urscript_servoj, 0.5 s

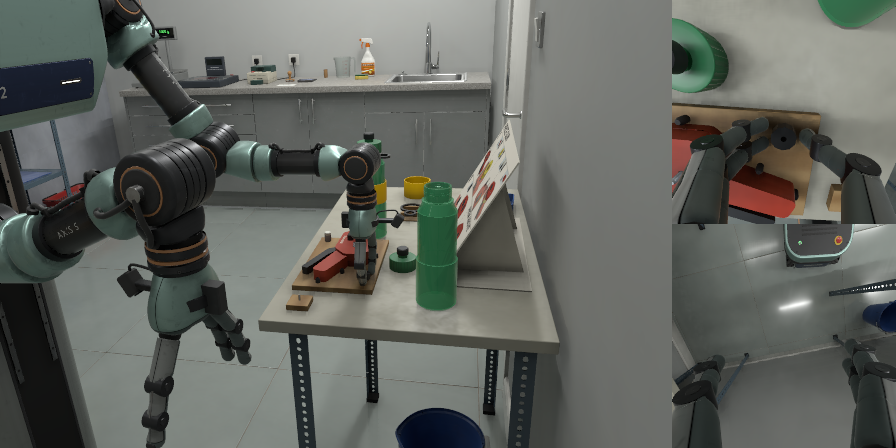R joints 27 0 88 0 -115 -90, 544 -237 163, 0 0 -100, 0 100 0, 126, tips 0 -75 146, 12 74 147, -12 74 147. L joints 21 13 70 12 -92 96, 530 340 30, 0 0 -100, 18 -98 0, 33, tips 0 25 145, 12 -25 147, -12 -24 147. Torso joints 835. Base. Camera 884 -638 536, -36 86 -36, 93 37 -5
servoj([0.4735, -0.0007, 1.5336, -0.0018, -2.0062, -1.5708]) # right
rq_move(0) # right
set_thumb([0.000, -0.075, 0.146]) # right
set_index([0.012, 0.074, 0.147]) # right
set_middle([-0.012, 0.074, 0.147]) # right
servoj([0.3723, 0.2244, 1.2239, 0.2073, -1.5998, 1.6764]) # left
rq_move(189) # left
set_thumb([0.000, 0.025, 0.145]) # left
set_index([0.012, -0.025, 0.147]) # left
set_middle([-0.012, -0.024, 0.147]) # left
set_torso([0.835])
set_base([0.000, 0.000, 0.0000])

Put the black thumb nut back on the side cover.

servoj([0.3673, 0.2261, 1.2321, 0.2090, -1.6025, 1.6774]) # left
rq_move(207) # left
set_thumb([0.000, 0.022, 0.145]) # left
set_index([0.012, -0.020, 0.147]) # left
set_middle([-0.012, -0.019, 0.147]) # left
set_base([0.000, 0.000, -0.0001])
